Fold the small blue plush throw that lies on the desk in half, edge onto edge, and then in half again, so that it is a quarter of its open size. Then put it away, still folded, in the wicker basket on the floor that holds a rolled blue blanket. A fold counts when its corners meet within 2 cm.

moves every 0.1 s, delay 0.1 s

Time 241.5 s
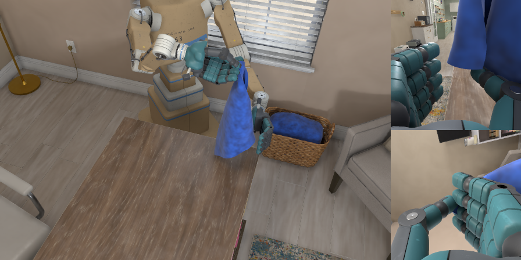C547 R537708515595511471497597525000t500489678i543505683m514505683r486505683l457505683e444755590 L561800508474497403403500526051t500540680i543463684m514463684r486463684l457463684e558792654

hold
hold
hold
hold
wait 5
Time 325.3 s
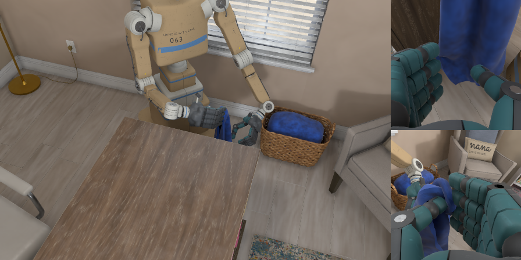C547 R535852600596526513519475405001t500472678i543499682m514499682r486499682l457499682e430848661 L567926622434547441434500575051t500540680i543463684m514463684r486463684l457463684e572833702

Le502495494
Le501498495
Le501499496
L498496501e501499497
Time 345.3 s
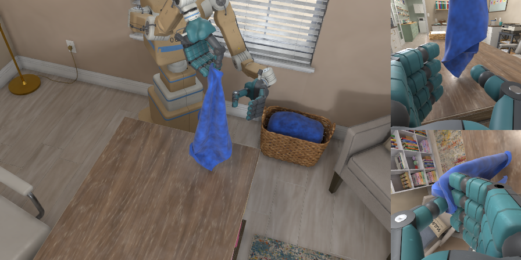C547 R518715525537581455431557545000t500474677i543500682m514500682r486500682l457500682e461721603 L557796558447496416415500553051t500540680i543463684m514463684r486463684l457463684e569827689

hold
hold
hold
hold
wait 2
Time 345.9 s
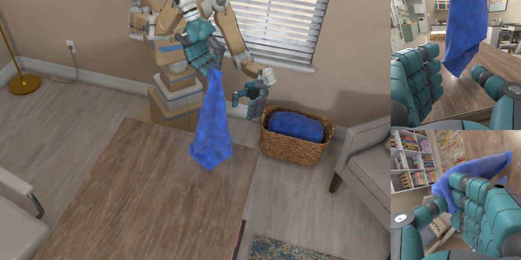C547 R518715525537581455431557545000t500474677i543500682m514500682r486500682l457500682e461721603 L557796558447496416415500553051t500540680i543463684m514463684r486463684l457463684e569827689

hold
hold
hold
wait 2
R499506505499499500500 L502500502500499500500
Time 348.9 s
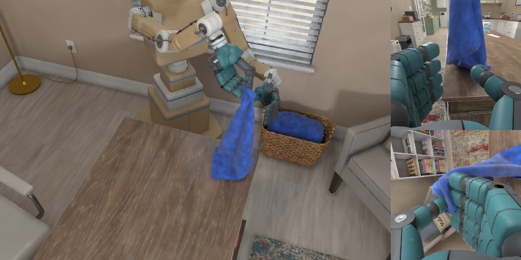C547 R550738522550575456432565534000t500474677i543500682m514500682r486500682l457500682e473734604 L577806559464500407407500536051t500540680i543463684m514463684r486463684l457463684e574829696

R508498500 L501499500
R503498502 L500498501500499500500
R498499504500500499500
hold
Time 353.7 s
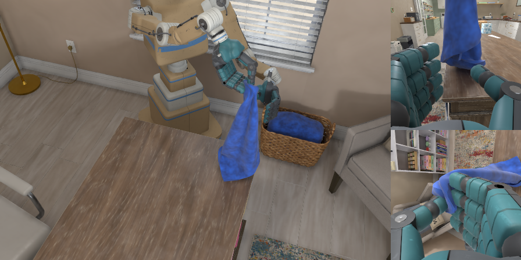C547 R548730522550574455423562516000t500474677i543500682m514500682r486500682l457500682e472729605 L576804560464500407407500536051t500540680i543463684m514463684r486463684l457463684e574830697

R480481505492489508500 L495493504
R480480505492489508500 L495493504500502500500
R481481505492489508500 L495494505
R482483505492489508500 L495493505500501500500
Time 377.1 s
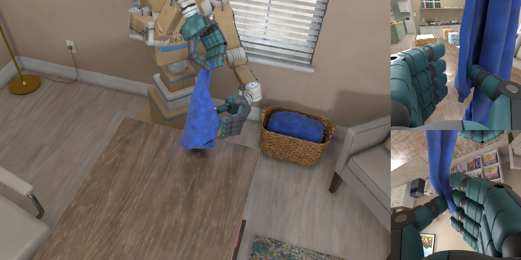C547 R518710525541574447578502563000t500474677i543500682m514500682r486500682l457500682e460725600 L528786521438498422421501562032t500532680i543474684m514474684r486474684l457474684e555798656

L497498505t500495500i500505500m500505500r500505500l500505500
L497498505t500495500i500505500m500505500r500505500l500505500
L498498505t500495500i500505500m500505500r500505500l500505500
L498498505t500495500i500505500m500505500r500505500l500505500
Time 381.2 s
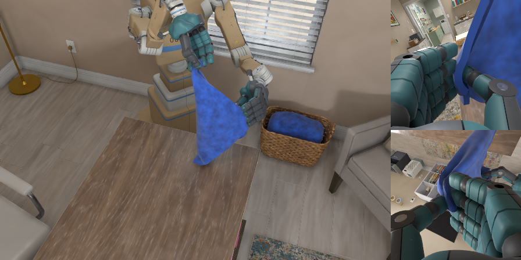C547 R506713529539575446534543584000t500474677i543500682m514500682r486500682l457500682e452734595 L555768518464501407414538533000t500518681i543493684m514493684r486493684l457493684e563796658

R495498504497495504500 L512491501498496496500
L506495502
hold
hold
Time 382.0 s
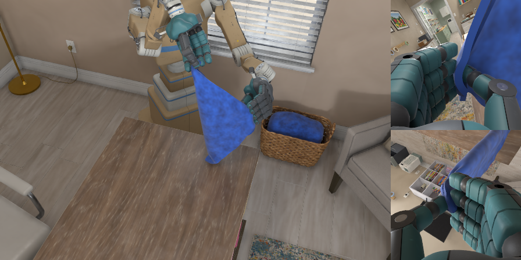C547 R504713529539574446526547584000t500474677i543500682m514500682r486500682l457500682e451735594 L559765518468500405414542529000t500518681i543493684m514493684r486493684l457493684e564795657

hold
hold
hold
hold
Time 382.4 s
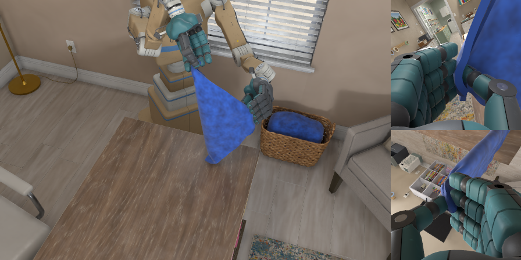C547 R504713529539574446526547584000t500474677i543500682m514500682r486500682l457500682e451735594 L559765518468500405414542529000t500518681i543493684m514493684r486493684l457493684e564795657

hold
hold
hold
hold
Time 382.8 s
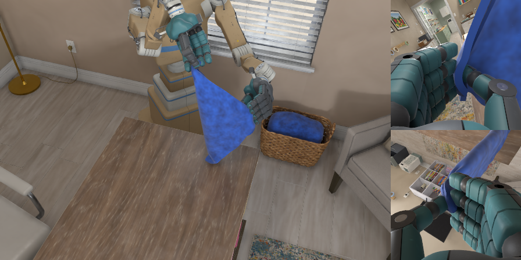C547 R504713529539574446526547584000t500474677i543500682m514500682r486500682l457500682e451735594 L559765518468500405414542529000t500518681i543493684m514493684r486493684l457493684e564795657

hold
hold
hold
hold
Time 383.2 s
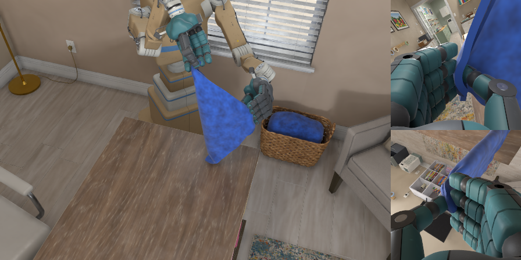C547 R504713529539574446526547584000t500474677i543500682m514500682r486500682l457500682e451735594 L559765518468500405414542529000t500518681i543493684m514493684r486493684l457493684e564795657

hold
hold
hold
hold
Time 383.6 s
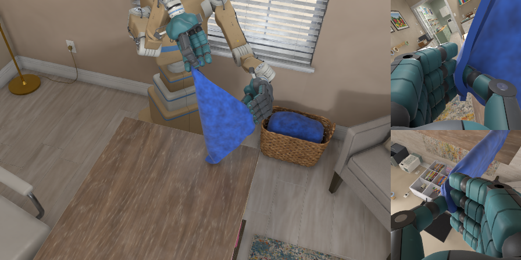C547 R504713529539574446526547584000t500474677i543500682m514500682r486500682l457500682e451735594 L559765518468500405414542529000t500518681i543493684m514493684r486493684l457493684e564795657

hold
hold
hold
hold
hold
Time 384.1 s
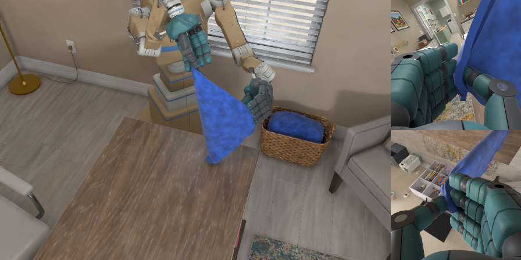C547 R504713529539574446526547584000t500474677i543500682m514500682r486500682l457500682e451735594 L559765518468500405414542529000t500518681i543493684m514493684r486493684l457493684e564795657

hold
hold
L501502505499501499500
L503505508497503498500t500478490i500509496m500509496r500509496l500509496
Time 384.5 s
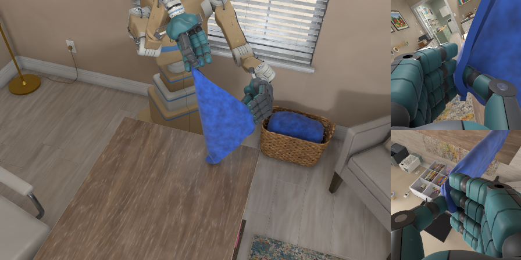C547 R504713529539574446526547584000t500474677i543500682m514500682r486500682l457500682e451735594 L559765518468500405414543529000t500518681i543493684m514493684r486493684l457493684e564795658

L504506509497505497500t500482493i500507497m500508497r500507497l500507497
L504506509497505497500t500485494i500506497m500506497r500506497l500506497
L504505509497504497500t500486495i500506498m500506498r500506498l500505498
L504506509497504497500t500488496i500505498m500505498r500505498
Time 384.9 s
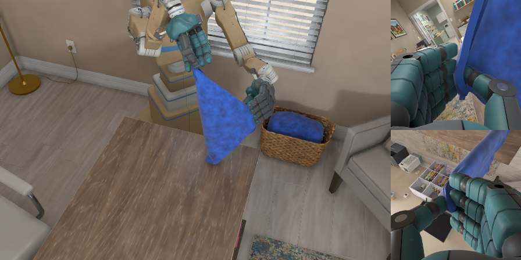C547 R505713529539574446526547584000t500474677i543500682m514500682r486500682l457500682e451735594 L560768520462496408418548532000t500518681i543492684m514492684r486492684l457492684e567796659

L504506509497505497500t500489496l500505498
L504507510497505498500i500505498m500505498r500505498
Rt500515495 L505507510497504498500t500490496i500504498l500504498
L505507509497504497500m500504498r500504498
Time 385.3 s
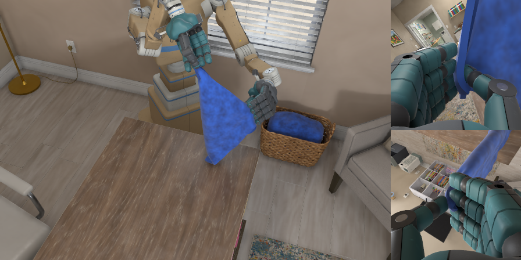C547 R505713529539575446526547584000t500475677i543500682m514500682r486500682l457500682e451735594 L561770523456493411422552535001t500518681i543492684m514492684r486492684l457492684e569796661

L505507509497505497500t500491497
L505506509497504498500
L504505507498502499500
hold
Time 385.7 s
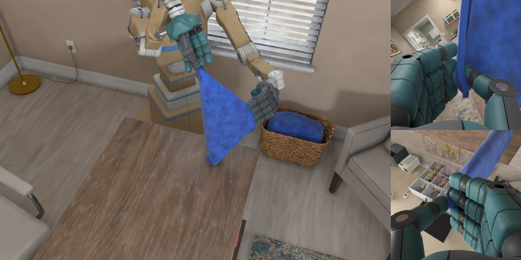C547 R505713529539575446526547584000t500476677i543500682m514500682r486500682l457500682e451735594 L563772525450490414426557536001t500519681i543492684m514492684r486492684l457492684e571795661

hold
hold
hold
hold
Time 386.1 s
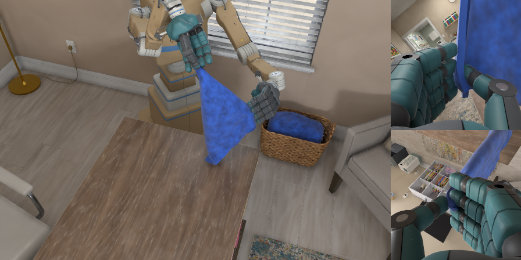C547 R505714530539575446526547584000t500476677i543500682m514500682r486500682l457500682e451735594 L562772525450490414427557537001t500519681i543492684m514492684r486492684l457492684e571795661

hold
hold
hold
hold
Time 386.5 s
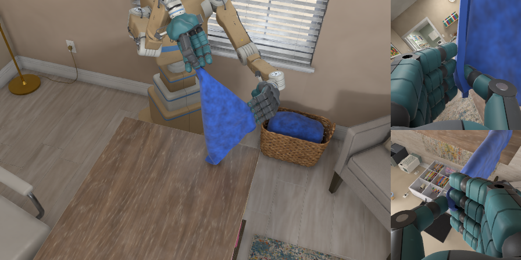C547 R505714529539575446526547584000t500476677i543500682m514500682r486500682l457500682e451735594 L562772525450490414427557537001t500519681i543492684m514492684r486492684l457492684e571795661

hold
Ll500504499
hold
hold
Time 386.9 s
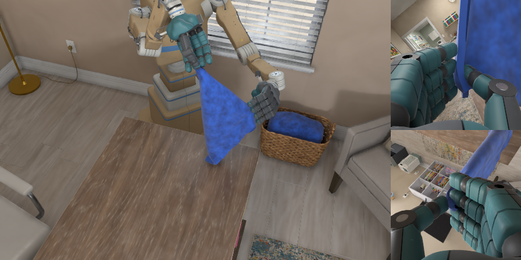C547 R505714529539575446526547584000t500476677i543500682m514500682r486500682l457500682e451735594 L562772525450490414427557537001t500519681i543492684m514492684r486492684l457492684e571795661

hold
R500494502501504498500 L496505503503500502500t500489496i500505498m500505498r500505498l500505498
R503493501503507495500 L490507502506501505500t500482493i500508497m500508497r500508497l500508497
R506493500504509494500 L485508502507501508500t500474488i500511495m500511495r500511495l500511495
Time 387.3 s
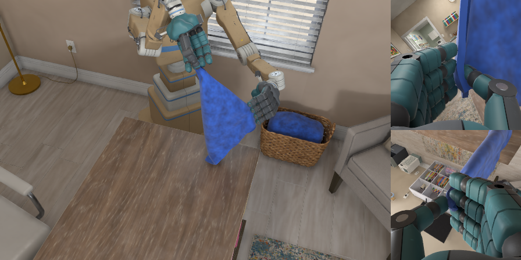C547 R506713529539575447530545584000t500476677i543500682m514500682r486500682l457500682e452734595 L561773525449491414426555539001t500519681i543492684m514492684r486492684l457492684e570796661

R507494500504510493500 L482508501507501509500t500473487i500512495m500512495r500512495l500512495
R509495500505510492500 L480508501507502509500
R509496500505510492500 L480505501507502509500
R509496500505510493500 L480505501507502509500
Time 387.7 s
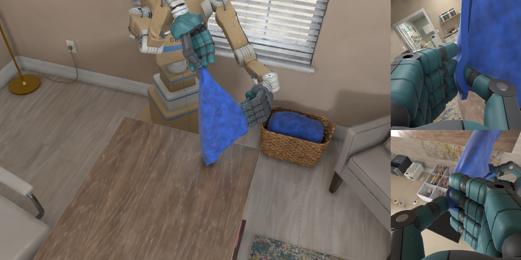C547 R509712528540575447546534582000t500476677i543500682m514500682r486500682l457500682e455731596 L554777525448494415420540545000t500518681i543493684m514493684r486493684l457493684e566799660

R509496500505510493500t500514495 L479505501506502509500
R509496500505510492500 L480504501506502509500
R509497500505509492500 L480504501507502508500
R509497500505509493500 L480504501507502508500
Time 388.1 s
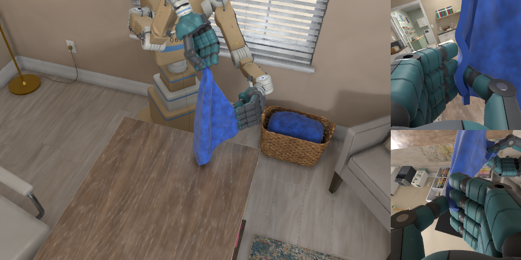C547 R513711527540575447561522576000t500477677i543500682m514500682r486500682l457500682e457729598 L545780524447496415417524551000t500517681i543493684m514493684r486493684l457493684e562801660

R509497500505509493500 L479505501506502509500
R509497500504509493500 L481504501506502508500
R508497500504509493500 L482504501506502508500
R507497501504508494500 L485502502505502507500
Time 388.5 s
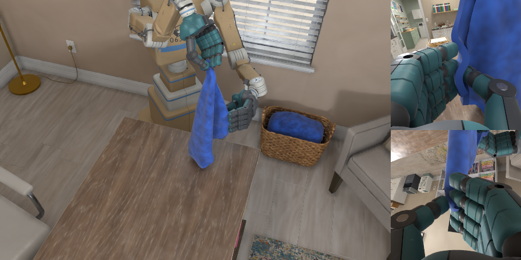C547 R516711525540575447572509568000t500477677i543500682m514500682r486500682l457500682e459726600 L537783523445497417417509555000t500517681i543493684m514493684r486493684l457493684e557802659

R506497501503506496500 L488502502504501505500
R504498502501503498500 L493500502502501503500
hold
hold
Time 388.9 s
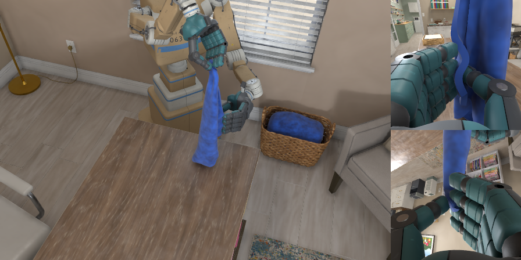C547 R519710525540575447578503563000t500477677i543500682m514500682r486500682l457500682e461725601 L532785522444498417417500556000t500517681i543493684m514493684r486493684l457493684e556802658

hold
hold
R499498503500500499500
hold
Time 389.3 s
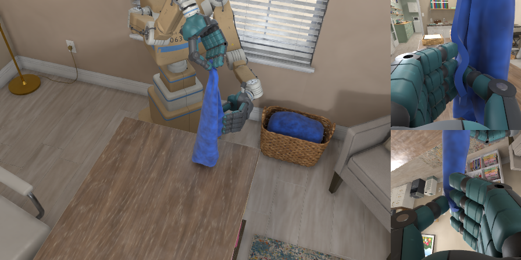C547 R518710525540575447577503563000t500477677i543500682m514500682r486500682l457500682e460725600 L532785522444498417417500556000t500517681i543493684m514493684r486493684l457493684e556802658

hold
hold
hold
hold
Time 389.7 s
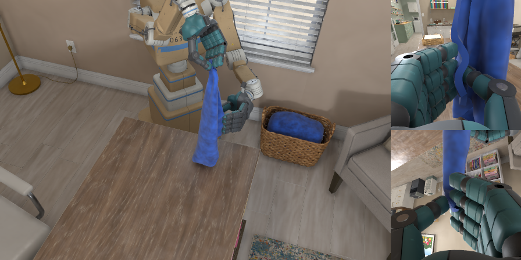C547 R518710525541574447577502563000t500477677i543500682m514500682r486500682l457500682e460725600 L533785522444498418417500556000t500517681i543493684m514493684r486493684l457493684e556802658

hold
hold
hold
hold
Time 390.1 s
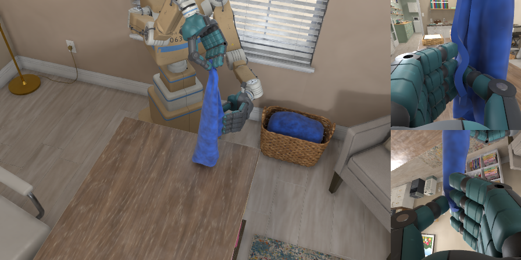C547 R518710525541574447577502563000t500477677i543500682m514500682r486500682l457500682e460725600 L533785522444498417417500556000t500517681i543493684m514493684r486493684l457493684e556802658

hold
hold
hold
hold
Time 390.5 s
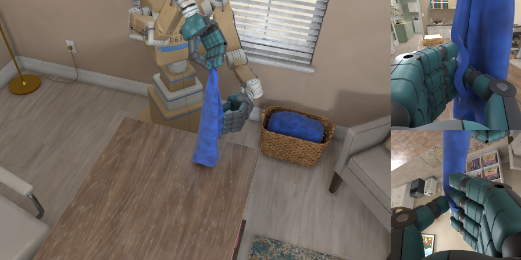C547 R518710525541574447577502563000t500477677i543500682m514500682r486500682l457500682e460725600 L533785522444498417417500556000t500517681i543493684m514493684r486493684l457493684e556802658

hold
hold
hold
L499501504
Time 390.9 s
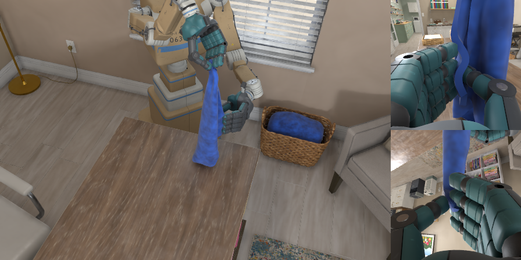C547 R518710525541574447577502563000t500477677i543500682m514500682r486500682l457500682e460725600 L533785522444498417417500556000t500517681i543493684m514493684r486493684l457493684e556802658

L499504504
L500505503
L500503503
L500501503
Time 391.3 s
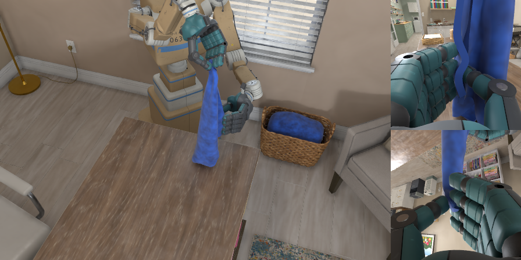C547 R518710525541574447577502563000t500477677i543500682m514500682r486500682l457500682e460725600 L532787523444498418417500557000t500517681i543493684m514493684r486493684l457493684e555803659

hold
hold
L501498502
L502498502t500480490i500506496m500506496r500506496l500506496
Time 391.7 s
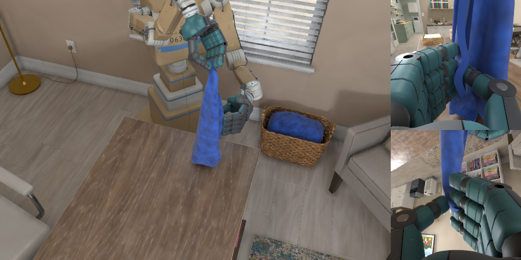C547 R518710525541574447577502563000t500477677i543500682m514500682r486500682l457500682e460725600 L533787523443498418418500557000t500517681i543493684m514493684r486493684l457493684e555803659

L502498502t500494496i500495499m500495499r500495499l500495499
L502498502t500506500i500487500m500487500r500487500l500487500
L502497502t500510500i500486500m500485500r500485500l500486500
L502498502t500512501i500489500m500486500r500486500l500489500
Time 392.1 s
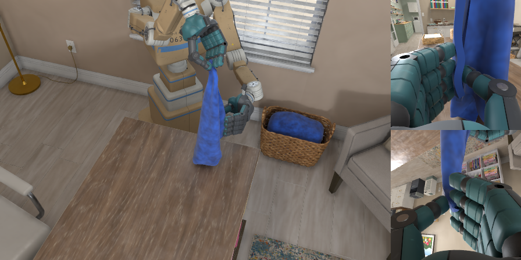C547 R518710525541574447577502563000t500477677i543500682m514500682r486500682l457500682e460725600 L534787522444498418417500557007t500518680i543485683m514485683r486485683l457485683e556801658

L502497502t500508501m500493500r500493500
L502497502t500504500m500498500r500498500
L501497502t500501500
L501498502
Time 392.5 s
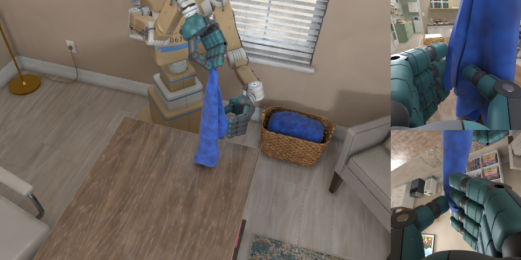C547 R518710525541574447577502563000t500477677i543500682m514500682r486500682l457500682e460725600 L535787521443498418417500557024t500527680i543477683m514477683r486477683l457477683e557800658

L501497502
L500497503
hold
hold
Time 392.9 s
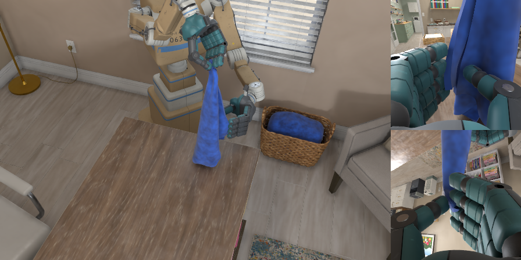C547 R518710525541574447577502563000t500477677i543500682m514500682r486500682l457500682e460725600 L535787521443498418418500557024t500527680i543477683m514477683r486477683l457477683e557800657

hold
hold
hold
hold
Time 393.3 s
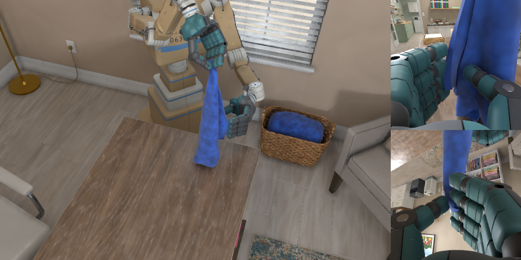C547 R518710525541574447577502563000t500477677i543500682m514500682r486500682l457500682e460725600 L535787521444498417417500556024t500527680i543477683m514477683r486477683l457477683e557800657

hold
hold
hold
hold
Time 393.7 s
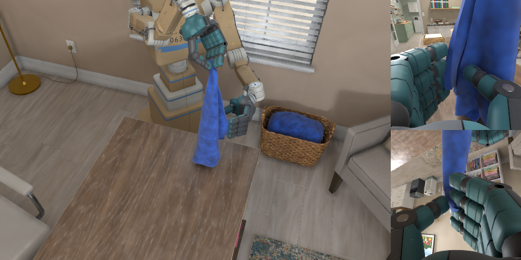C547 R518710525541574447577502563000t500477677i543500682m514500682r486500682l457500682e460725600 L535787521444498417417500556024t500527680i543477683m514477683r486477683l457477683e557800657

hold
hold
hold
hold
